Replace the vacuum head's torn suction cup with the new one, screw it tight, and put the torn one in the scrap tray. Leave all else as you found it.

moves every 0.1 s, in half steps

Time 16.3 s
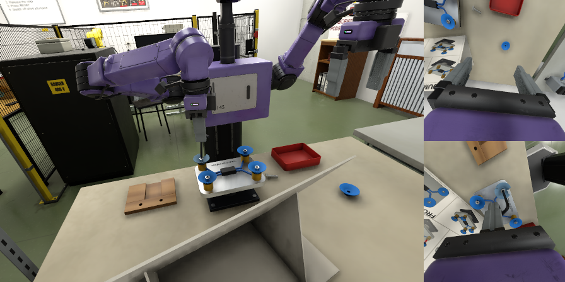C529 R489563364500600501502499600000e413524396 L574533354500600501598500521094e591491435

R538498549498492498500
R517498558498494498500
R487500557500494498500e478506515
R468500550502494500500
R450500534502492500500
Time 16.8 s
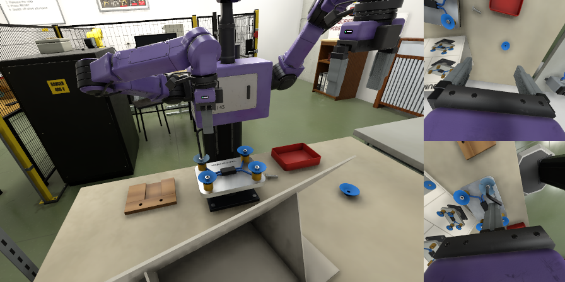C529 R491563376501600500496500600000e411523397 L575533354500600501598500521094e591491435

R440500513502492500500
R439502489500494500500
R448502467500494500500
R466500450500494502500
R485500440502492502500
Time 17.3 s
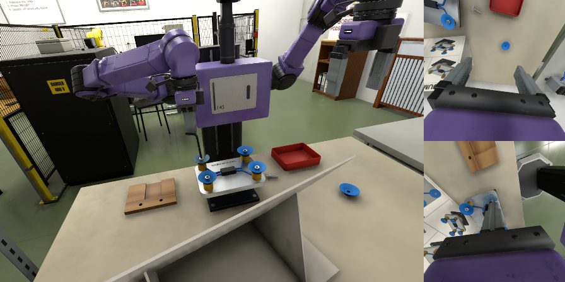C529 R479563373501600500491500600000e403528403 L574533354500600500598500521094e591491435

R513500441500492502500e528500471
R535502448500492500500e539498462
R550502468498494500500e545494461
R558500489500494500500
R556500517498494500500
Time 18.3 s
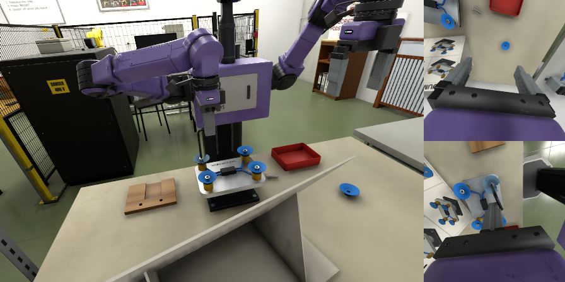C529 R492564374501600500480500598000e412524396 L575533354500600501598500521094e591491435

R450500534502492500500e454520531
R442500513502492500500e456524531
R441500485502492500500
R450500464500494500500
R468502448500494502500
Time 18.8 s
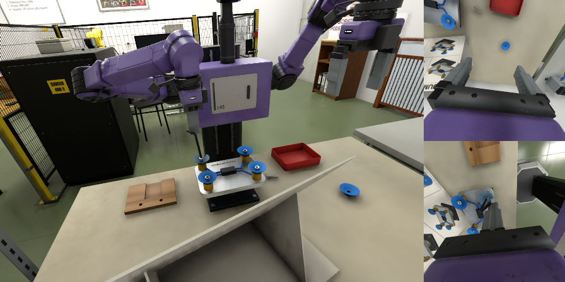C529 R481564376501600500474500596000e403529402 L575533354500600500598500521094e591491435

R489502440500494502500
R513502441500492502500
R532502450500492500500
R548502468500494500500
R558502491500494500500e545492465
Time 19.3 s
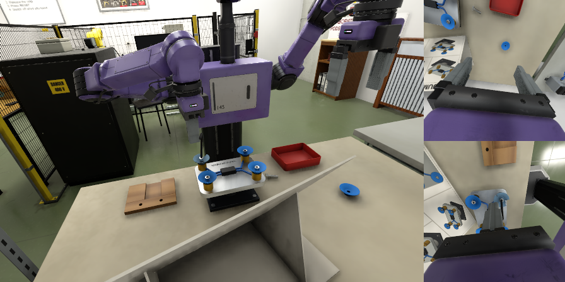C529 R483564364501600501468499595000e409528397 L575533354500600500598500521094e591491435

R556500517498494500500e537490474
R548498536498492500500e524492485
R530498552498492500500e508492497
R509498559500492500500e493496507
R485498559500494498500
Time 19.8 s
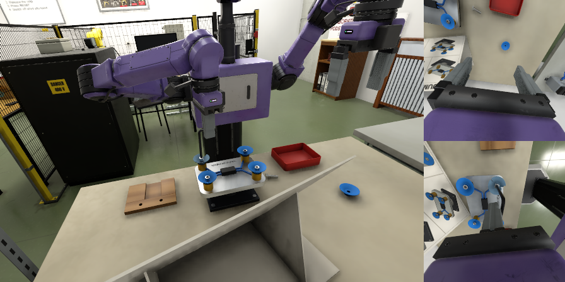C529 R493564372500600500463500593000e413526394 L575533354500600501598500521094e591491435

R466498550500494498500
R452498530500494500500
R444500509502492500500
R444500483502492500500
R450500464502492500500
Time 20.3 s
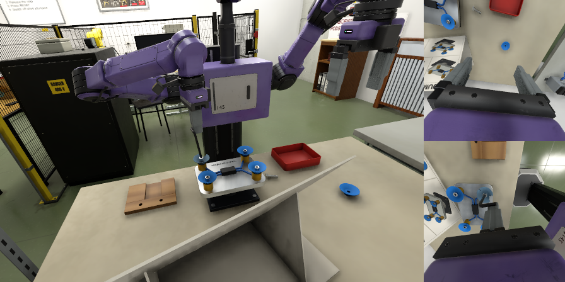C529 R482564378501600500458500591000e404529401 L575533354500600500598500521094e591491435

R468502446500494502500
R489502438500494502500
R515502441500494502500e528504469
R534500452500494500500
R550500472498494500500
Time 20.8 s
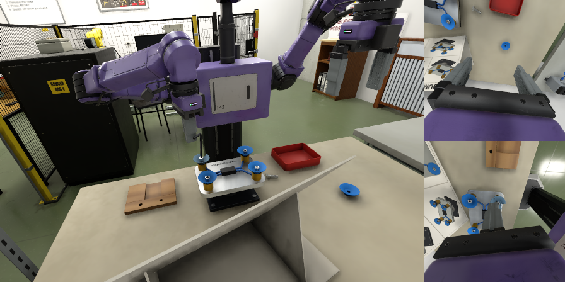C529 R481564366500600501453499588000e407530398 L575533354500600500598500521094e591491435

R557500493498492500500
R555502515
R543500525500494500500
R530500532
R518500532500496498500
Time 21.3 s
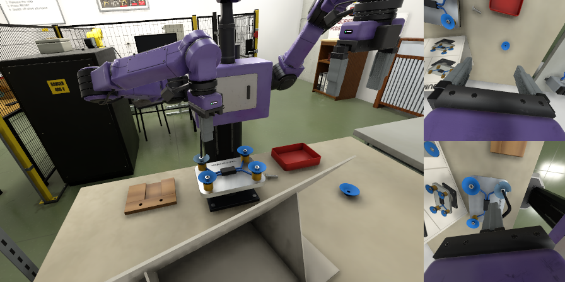C529 R492564368500600501449499586000e414527393 L575533354500600500598500521094e591491435

R509500527500496498500
R504500519
R507498495500498500500
R513494475e518502486
R511474473e522492488
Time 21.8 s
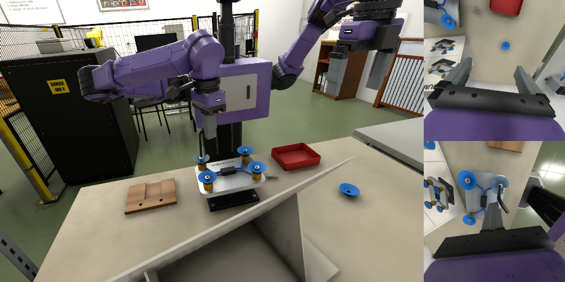C529 R494564369500600500447500585000e415527392 L574533354500600500598500521094e591491435

R504456484
R497454496
R492464501
hold
R496494500
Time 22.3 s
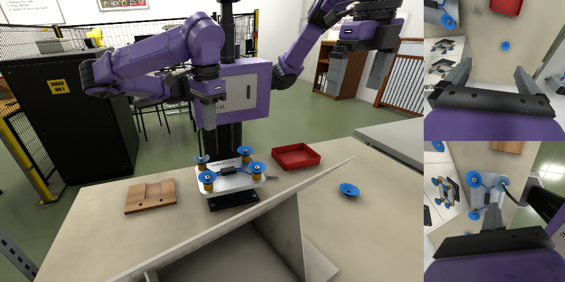C529 R494556368501600500447500585000e417523393 L575533354500600500598500521094e591491435

hold
hold
hold
R486498512500466500526
R473498523500430500500e475526505
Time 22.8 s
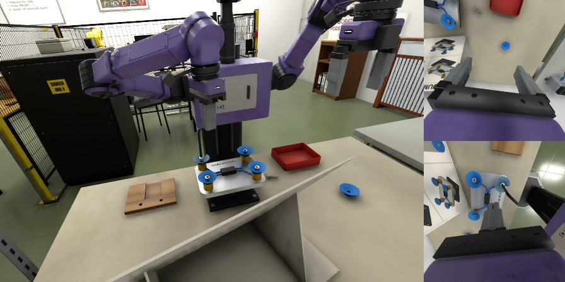C529 R493556368500600501443500582016e416523393 L575533354500600500598500521094e591491435

R462498530500404500500e467536508
R462502530500404500500e469538508
R473514521500430500500
R486528512500462502500
R497542506
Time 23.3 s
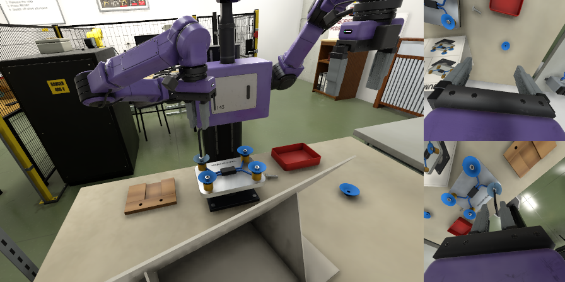C529 R486558373500600500406500535026e410531395 L574533354500600500598500521094e591491435

R500546502
R500534500
R500516500
hold
hold
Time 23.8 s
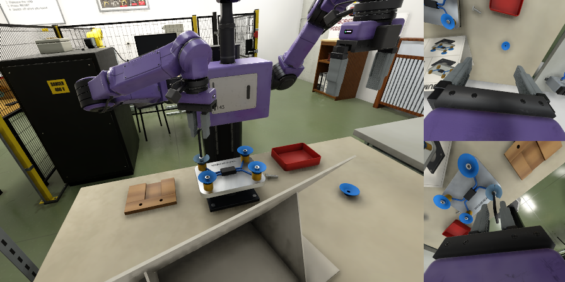C529 R486564374500600500406499534026e409534395 L575533354500600500598500521094e591491435

R500500500500500500474
hold
hold
hold
hold
hold
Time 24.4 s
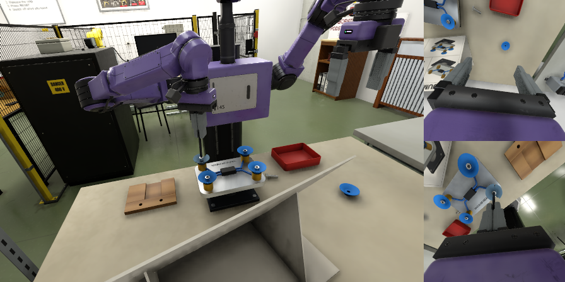C529 R486564374500600500406500534005e409535395 L575533354500600500598500521094e591491435

R496500502500456500500
R494502501502412500500e499526494
R490502501502380500500
R490502499500374500500
R490502497500374500500
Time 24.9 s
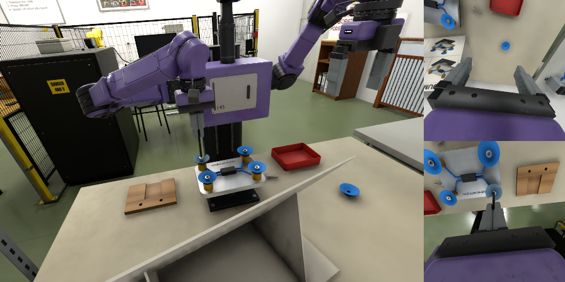C529 R484564374499600501408499462005e409539394 L575533354500600500598500521094e591491435

R491502495500374500500e496520500
R491502493500374500500e498508502
R493504491502380500500e493498505
R497504494500418500500
R498504498500460500500
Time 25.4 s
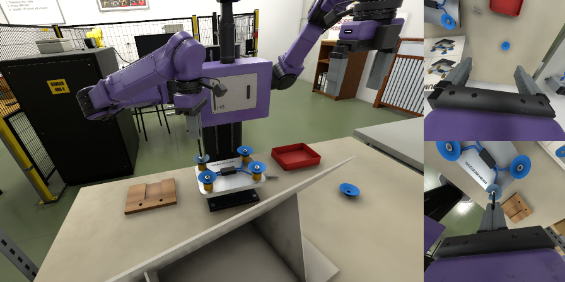C529 R482564372499600500467499405005e408541394 L575533354500600500598500521094e591491435

hold
hold
hold
R502492500
R502476500
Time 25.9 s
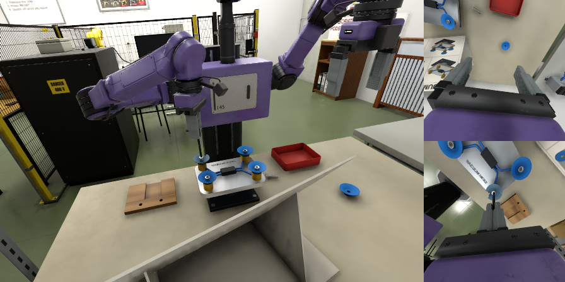C529 R482564372499600500470500405005e408541394 L575533354500600500598500521094e591491435

R500454500500504500500
R492440501500510500500e501448512
R466442496500540500500
R435454490500572500500
R409474483500600500500
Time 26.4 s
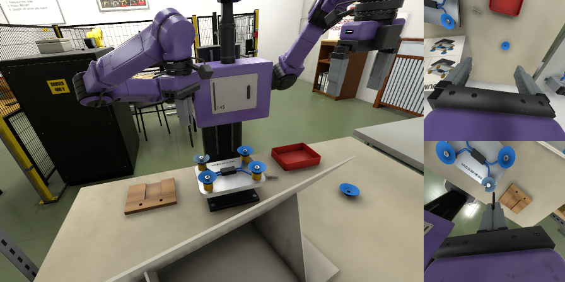C529 R475552371499600500443500418005e405532399 L575533354500600500598500521094e591491435

R396490477500614500500
R392498477500620500500
R392498479500622502500
R392498481500622502500
R393498483500622502500
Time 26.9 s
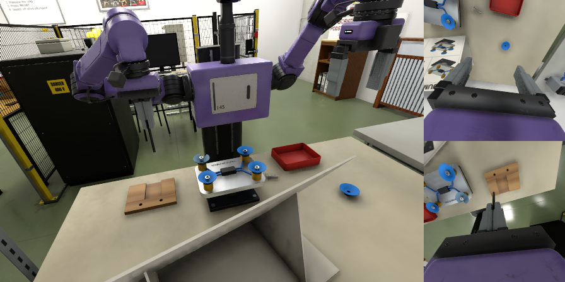C529 R451551366500600501400500499005e394532414 L575533354500600501598500521094e591491435

R395500481500622502500
R396498477500622502500
R396500475500622502500
R396500475500620502500
R400500478500612502500
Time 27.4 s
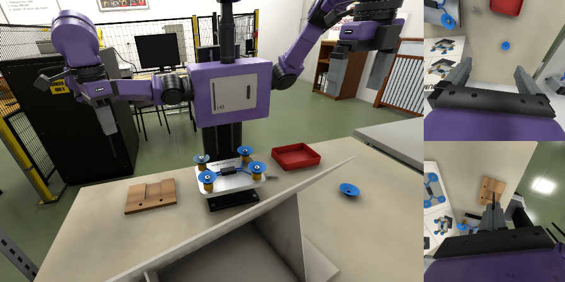C529 R427551361501600500441500581005e388537423 L575533354500600501598500521094e591491435

R412500481500596502500
R441500489500562502500
R472500495500530502500
hold
hold
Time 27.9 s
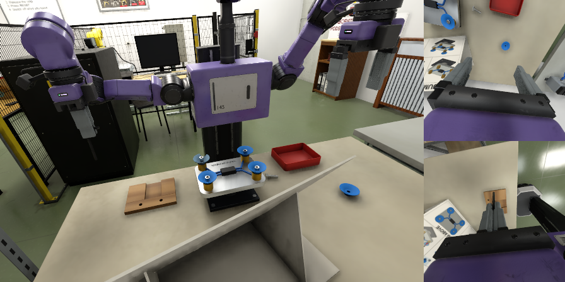C529 R418551359501600500474500597005e387538426 L575533354500600500598500521094e591491435

hold
hold
Le517510494
Le534520488
Le546528483
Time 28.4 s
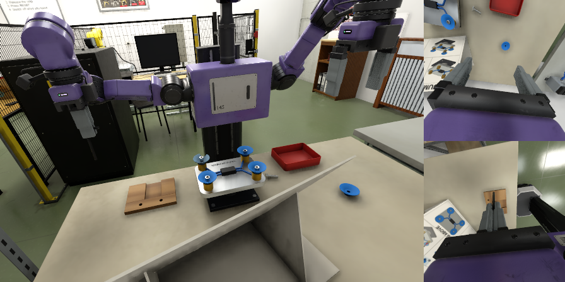C529 R417552359501600500474500597005e387538426 L574533354500600501598500521094e593492434

L502500500e545532481
Le541534479
L500500500500500500474e537536478
L481508504500502500500e526528481
L455520509500508500500e510516487
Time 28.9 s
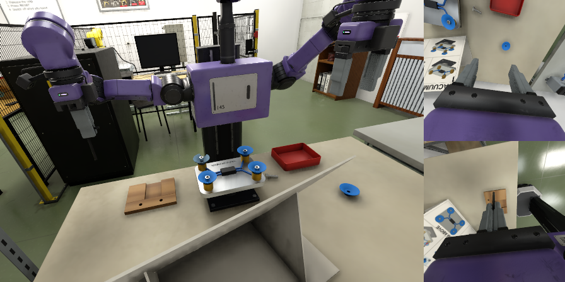C529 R418551359501600500474500597005e387538426 L573534354500600500598500521068e602500430

L422532515500514500500e491506489
L399538520500518500500e479502487
L386542523500520500500e472500484
L382546524500520500500e466502482
L383546522500520502500e458504477
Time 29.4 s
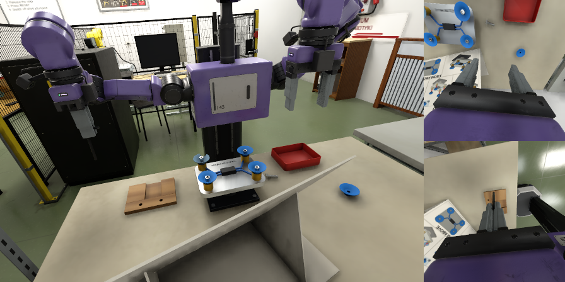C529 R418551359501600500474500597005e387538426 L549543359501600500600499507068e598501427

L385546520500518502500e453508474
L385548518500518502500e447510473
L385552520500520500500e443512473
L385554520500520500500e439516472
L385554520500520502500e433520472
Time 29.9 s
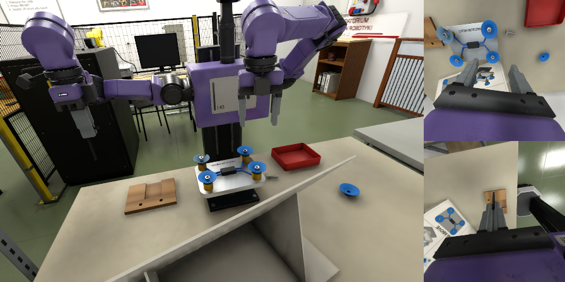C529 R418551359501600500474500597005e387538426 L523555363501600501600499491068e585503421

L383554520500520502500e429524473
L383550522500520502500e422526477
L384550522500520502500e422536477
L386552523500520502500e420542480
L399556520498518502500e427542483
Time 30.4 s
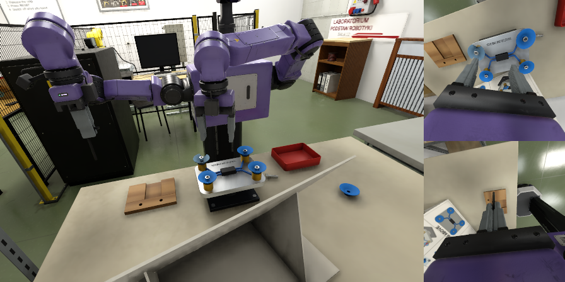C529 R418552359501600500474500597005e387538426 L496567368500600501597500475068e567510415

L415558516498514500500
L440562511498510500500
L467564506
L488560503500502502500
L500552500
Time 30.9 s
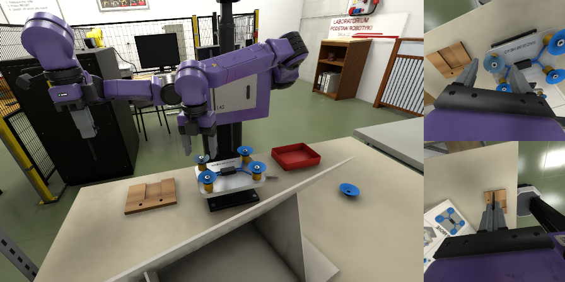C529 R417552359501600500474500597005e387538426 L486581370501600501595500470068e557517413

L502536500
L502518500
hold
hold
hold
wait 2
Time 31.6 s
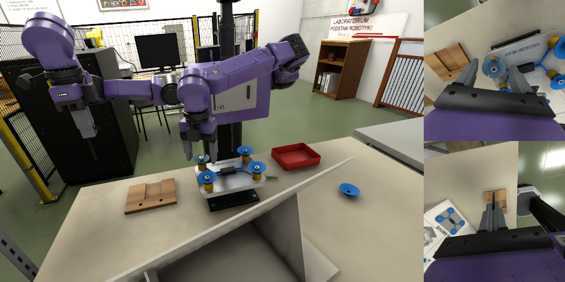C529 R418551359501600500474500597005e387538426 L486584370500600501595500470068e558518412

L500500500500500500477
hold
hold
L502500500
Le504506497
L502500500500500500495
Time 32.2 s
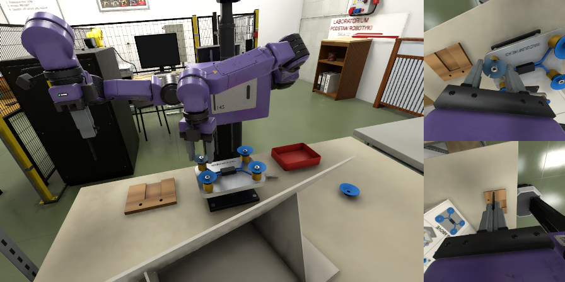C529 R417552359501600500474500597005e387538426 L486584370500600501595500470049e558519412

hold
hold
L504486500
L504470502
L507446505
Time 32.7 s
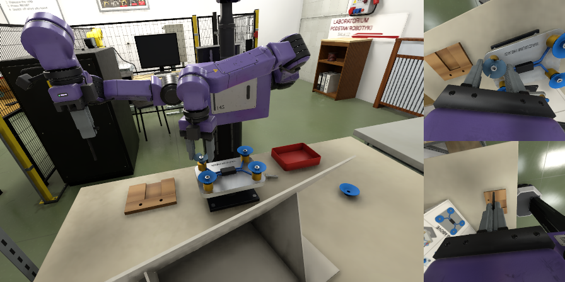C529 R417552359501600500474500597005e387538426 L486582370500600501595500470049e558518412

L510434515
L527440542e542454517
L546458572e570448519
L563480592e592448521
L573496595e594454525
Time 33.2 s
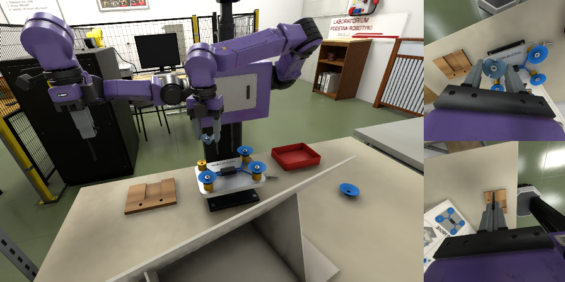C529 R417552359501600500474500597005e387538426 L493571381500600500595500470049e569508416

L578514588e592468523
L582530574e590482521
L586546555e587498515
L592558539e585510512
L600566524e587522511
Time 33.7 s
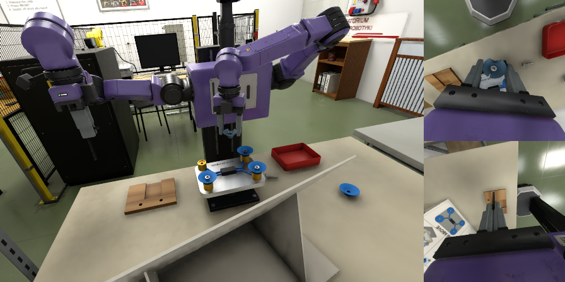C529 R417552359501600500474500597005e387538426 L512578396500600500595500470049e590504421

L605572517e591530511
L602578508e585536510
L590584503e572540507
L565588498e547542496
R500500500 L539584495e522540487
